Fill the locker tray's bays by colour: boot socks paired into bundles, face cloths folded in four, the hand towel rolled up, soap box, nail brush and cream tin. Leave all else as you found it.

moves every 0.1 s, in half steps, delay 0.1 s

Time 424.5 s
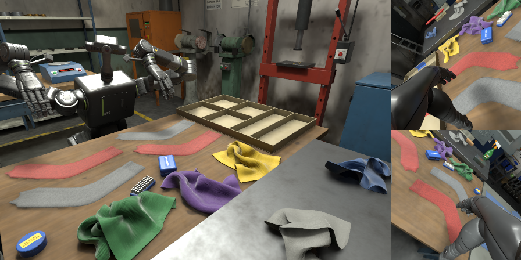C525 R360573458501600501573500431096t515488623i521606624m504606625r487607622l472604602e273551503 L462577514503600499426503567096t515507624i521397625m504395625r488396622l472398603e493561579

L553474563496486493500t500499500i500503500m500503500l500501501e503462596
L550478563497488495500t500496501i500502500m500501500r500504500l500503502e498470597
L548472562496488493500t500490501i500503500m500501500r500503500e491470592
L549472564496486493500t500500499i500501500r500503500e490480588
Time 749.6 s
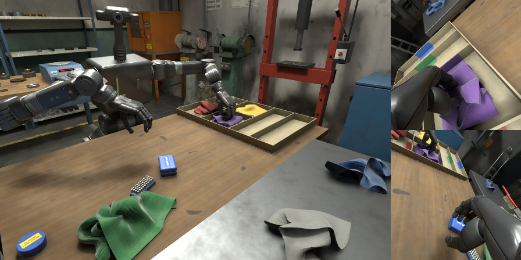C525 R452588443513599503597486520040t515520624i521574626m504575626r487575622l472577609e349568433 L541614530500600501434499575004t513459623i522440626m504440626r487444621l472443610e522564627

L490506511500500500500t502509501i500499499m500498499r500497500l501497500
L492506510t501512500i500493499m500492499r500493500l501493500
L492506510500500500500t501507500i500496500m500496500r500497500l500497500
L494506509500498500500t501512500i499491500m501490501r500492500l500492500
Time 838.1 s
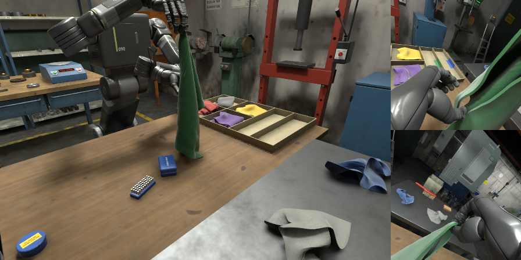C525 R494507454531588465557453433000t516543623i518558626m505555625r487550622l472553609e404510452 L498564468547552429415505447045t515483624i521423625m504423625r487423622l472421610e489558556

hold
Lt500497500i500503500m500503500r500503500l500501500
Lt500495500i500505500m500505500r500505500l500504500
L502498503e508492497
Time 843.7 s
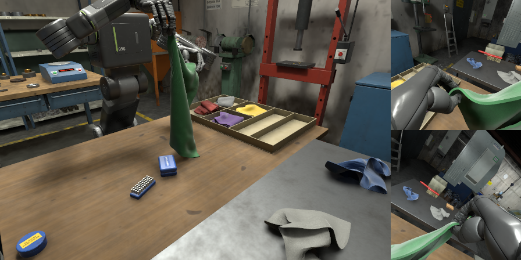C525 R484508458532589468561455435000t516543623i518558626m505555625r487550622l472553609e396512449 L503546492512570430401517500000t516455622i519442626m504446624r487449622l473447609e518545583

R480498510502498499500 L502464532516522492500
R479498509502496499500 L502464532517522494500
R479500509 L500464529516520492500
R475500514503498501500 L496462527516520487500
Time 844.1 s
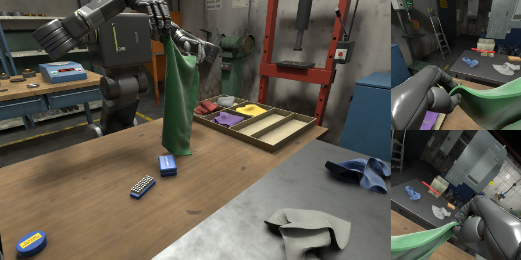C525 R480508460533589470562455436000t516543623i518558626m505555625r487550622l472553609e393512448 L504539499505578437404520517000t516455622i519442626m504446624r487449622l473447609e523537589

R473500517504496499500 L493460526516518485500
R472498519 L490458525518518484500
R472498519502496499500 L489456524517518482500
R471498521 L488456522517518482500t503478489e512452500
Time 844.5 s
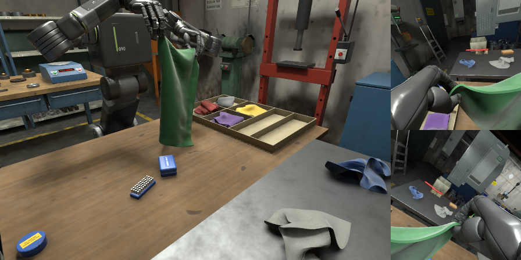C525 R475509463534590473564456436000t516543623i518558626m505555625r487550622l472553609e389513447 L503532505506584446409527533000t516455622i519442626m504446624r487449622l473447609e526530591

R471498521503496501500 L488458522517516482500e512450500
R469498522 L486458523517516482500e510442501
R465498523503498501500e478494495 L484456523517516482500m500507497e510428505
R459500529502498499500e471482495 L481454522516516480500i500519492e509420506
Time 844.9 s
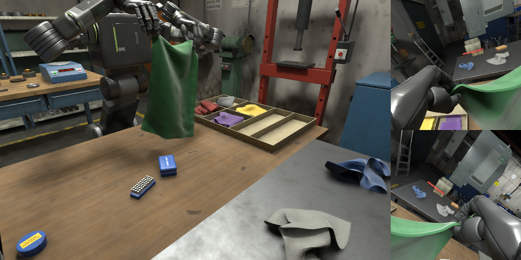C525 R469509467535590475565457437000t516543623i518558626m505555625r487550622l472553609e386514446 L501523509511589456418534547000t516454622i519442626m504446624r487449622l473447609e528519591

R454498532502498499500e465470494 L476454522512516478500e503424505
R449498535502498499500e461462495 L471454526509516477500r500501500l500501500e498426508
R451498534e459456496 L471454526509514477500e497430507
R468500523502500499500e473470499 L482470516e496452505
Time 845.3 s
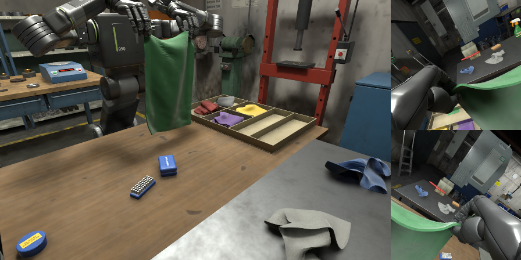C525 R461509472536590476565457438000t516543623i518558626m505555625r487550622l472553609e380508445 L497515513519591462429539558000t515454622i518442626m503447624r487449622l473447609e529503592

L492488505502504496500
L500498500
R503498501 L503498501500500500500
hold
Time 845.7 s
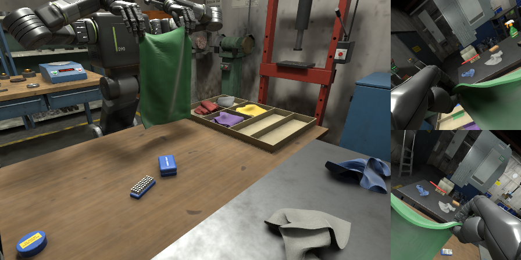C525 R456509476537590477565457437000t516543623i518558626m505555625r487550622l472553609e376504445 L494510516525590464435543563000t515454622i518442626m503447624r487450622l473448609e528497593

hold
hold
hold
R499496503 L498498501
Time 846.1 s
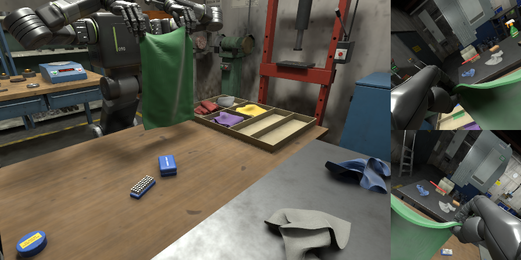C525 R456509476537590477565457437000t516543623i518558626m505555625r487550622l472553609e376504445 L495510516525590464435543563000t515454622i518442626m503447624r487450622l473448609e528497593

R501496504 L497498499
hold
R498498504
hold
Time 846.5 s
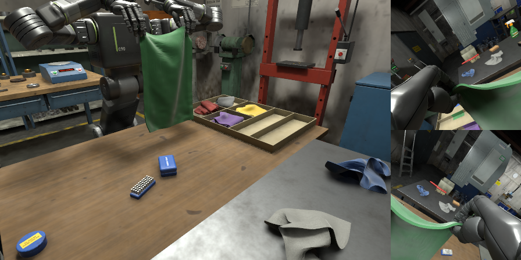C525 R456509476537590477565457437000t516543623i518558626m505555625r487550622l472553609e377504445 L494510516525590464435543563000t515454622i518442626m503447624r487450622l473448609e528497592

hold
R498498501
hold
hold
